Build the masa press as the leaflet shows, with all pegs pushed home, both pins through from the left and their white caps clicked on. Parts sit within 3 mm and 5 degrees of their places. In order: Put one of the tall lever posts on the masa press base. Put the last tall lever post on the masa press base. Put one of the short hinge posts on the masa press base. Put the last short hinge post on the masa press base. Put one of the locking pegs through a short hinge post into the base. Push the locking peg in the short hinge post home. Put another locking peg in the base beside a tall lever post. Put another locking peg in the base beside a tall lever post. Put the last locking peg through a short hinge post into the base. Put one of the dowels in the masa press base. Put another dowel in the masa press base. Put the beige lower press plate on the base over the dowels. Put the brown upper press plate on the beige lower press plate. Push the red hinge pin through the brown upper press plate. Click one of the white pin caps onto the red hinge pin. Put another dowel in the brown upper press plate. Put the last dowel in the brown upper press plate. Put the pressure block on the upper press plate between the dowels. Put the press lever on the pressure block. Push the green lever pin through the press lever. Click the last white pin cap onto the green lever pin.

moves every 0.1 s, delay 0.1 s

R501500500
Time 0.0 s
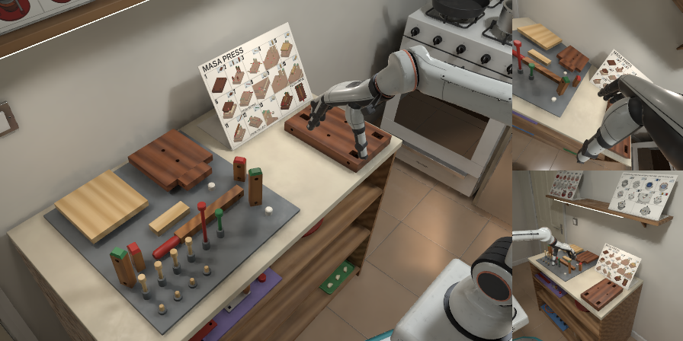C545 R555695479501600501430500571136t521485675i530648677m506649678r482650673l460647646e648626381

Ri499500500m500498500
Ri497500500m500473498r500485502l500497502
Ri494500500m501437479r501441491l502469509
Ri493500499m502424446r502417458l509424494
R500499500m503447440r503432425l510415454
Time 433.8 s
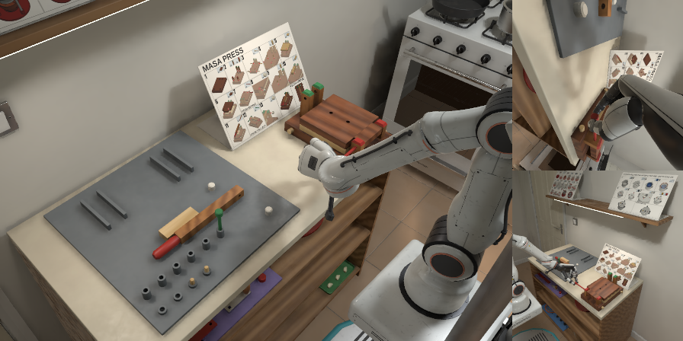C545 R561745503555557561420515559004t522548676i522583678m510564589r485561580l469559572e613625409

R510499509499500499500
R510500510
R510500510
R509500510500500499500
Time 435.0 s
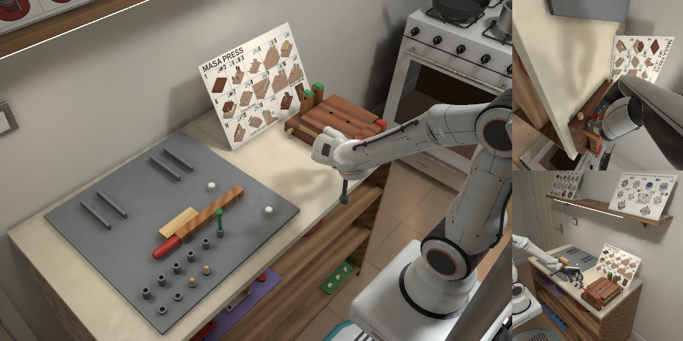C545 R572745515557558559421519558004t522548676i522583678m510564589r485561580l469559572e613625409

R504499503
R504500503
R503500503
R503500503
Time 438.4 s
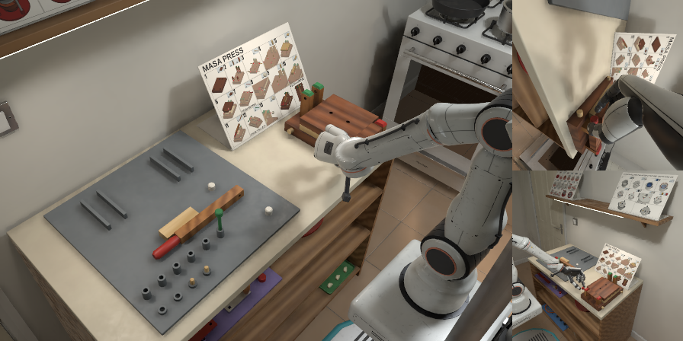C545 R572745516557557559421518558015t522541676i522593678m509562605r486557594l470555585e613625409

R495500495
R497500496
hold
hold
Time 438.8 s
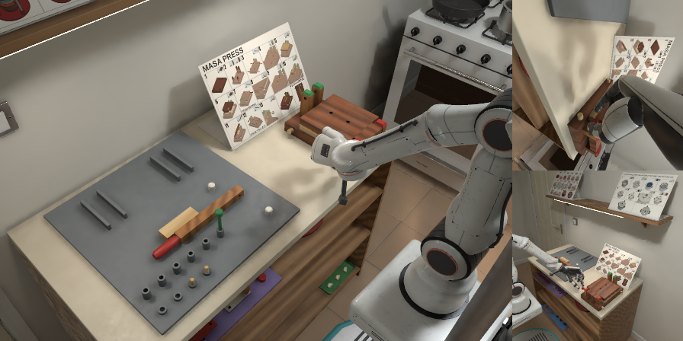C545 R570745514557557559421519558015t522541676i522593678m509562605r486557594l470555585e613625409

hold
R500499500t500504500i500494500
hold
Rt500504500i501494500
Rt500504500i501494500
Ri501494500
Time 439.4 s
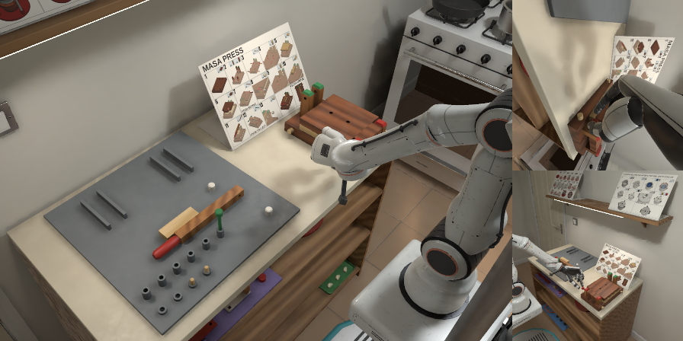C545 R570745514557557559421519558008t522545676i522587678m509562605r486557594l470555585e613625409

Rt499504500i500494500
Rt499504500i500494500
Rt500504500i501494500
Rt500504500i501494500
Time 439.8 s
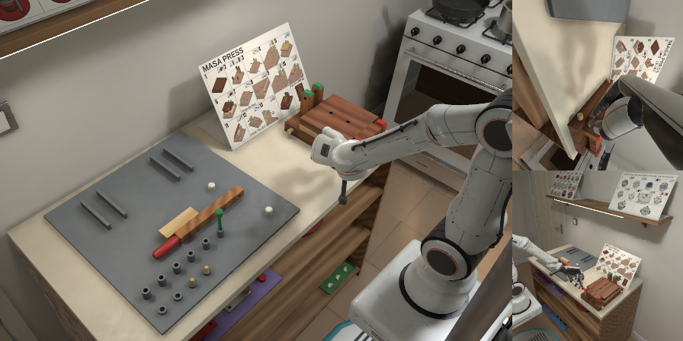C545 R570745514557557559421519558000t521550676i523579679m509562605r486557594l470555585e613625409

Rt500504500i500495500
Rt500504500
Rt500504500i500498499
Rt500505500
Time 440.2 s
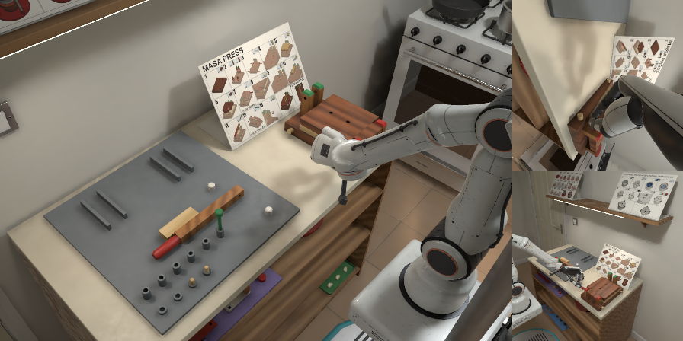C545 R570745514557557559421519558000t521554677i524573678m509562605r486557594l470555585e613625409

Rt500506500
Rt500505499i500499500
Rt500502499i500502501r500500499l500500499
R501500501t500502499
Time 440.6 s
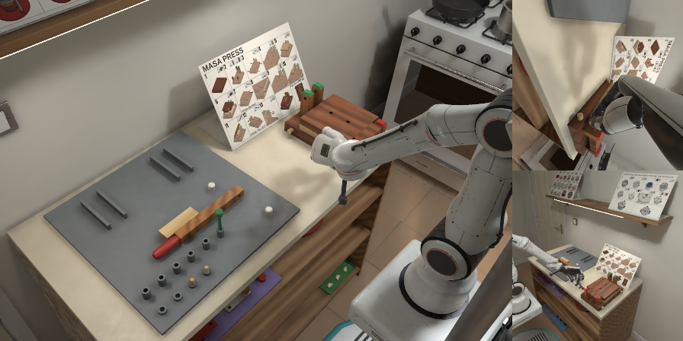C545 R570745514557557559421519558000t521555678i524573678m509562605r486557594l470555585e613625409

R503500502t502520493i503482493m500500497r500500497l500500497
R504500503t503529488i505471487m500499495r500500496l501500496
R505499504t504530487i506470486m500500495r500500496l501501496
R506499505t504530487i506470486m500500495r500500496l501501496
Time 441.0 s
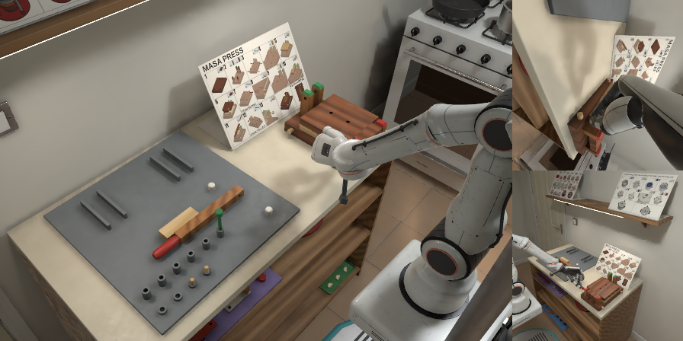C545 R571745515557557559421519558000t521558676i524572678m509562601r486557590l470556581e613625409

R506499505m500500496r500501496l501501497
R506500505m500500496r500501496l500501497
R505500505m500500496r500501496l500501497
R505500504m500500496r500501496l500501497
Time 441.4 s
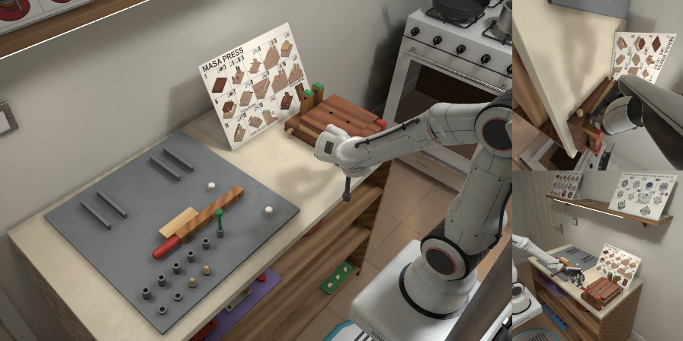C545 R574745517557557559421519558000t521558676i524572678m509562596r486558585l470557577e613625409

R505500504m500500496r499501496l500501497
R505500505m500501496r499501497
R505499505r499502498l500501498
R505499504m500502498l500501499
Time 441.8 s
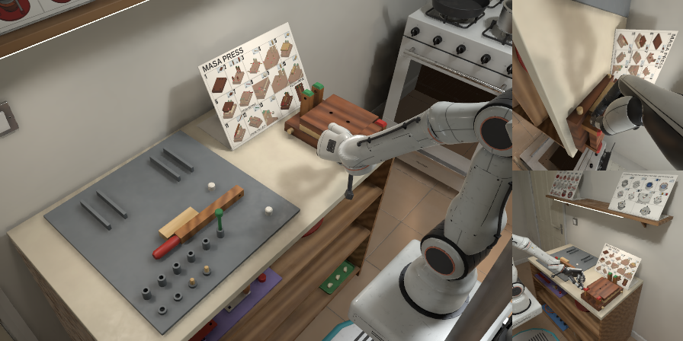C545 R575745519557557559421519558000t521558676i524572678m509563590r486559581l469558573e613625409

R504499503r500502499
R503500503
R502500503r500501499
Rt503527489i505473488
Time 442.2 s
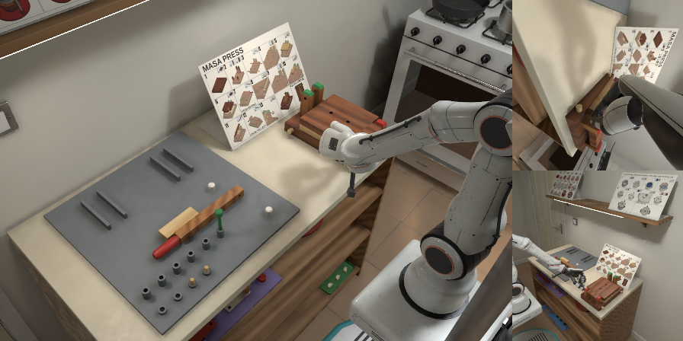C545 R577745520557557559421519558000t521558676i524572678m509564589r486561580l469559572e613625410

Rt504530487i506470486
hold
hold
R503500502
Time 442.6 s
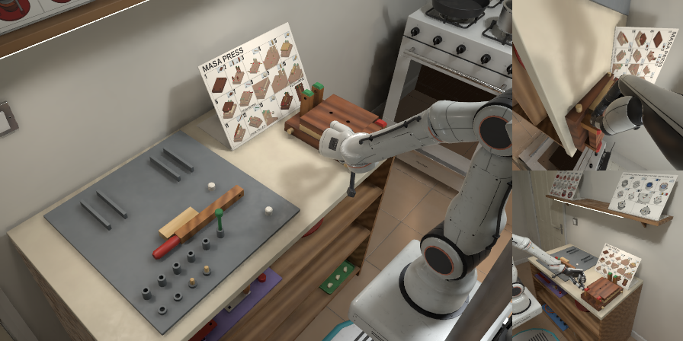C545 R577745521557557559421519558000t521558676i524572678m509564589r486561579l469559572e613625410

hold
hold
R503500503
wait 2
R497499497t504526489i505475488m500499501r500500501l500500501
